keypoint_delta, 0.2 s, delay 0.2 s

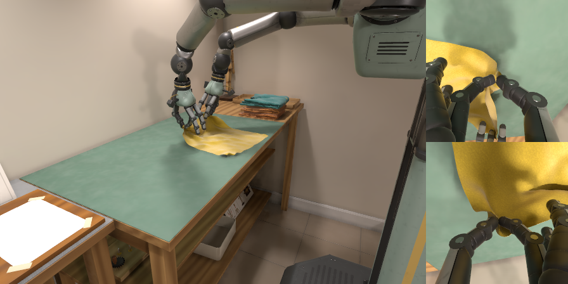R -17 307 1162, -23 97 -1, -48 -12 -87, 0, tips 0 -7 146, 23 78 145, 0 9 148, -23 78 145. L -118 304 978, -3 99 15, -87 -10 47, 0, tips 0 8 145, 23 -78 145, 0 -9 147, -23 -77 145. Base. Camera 1207, 0 36 93, 100 1 0

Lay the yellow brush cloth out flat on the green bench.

R477524511507502506502502498t500532478i500500500m500455466r500500500 L476525515506502494506501493t500471481i500500500m500544467r500499500 B500500500
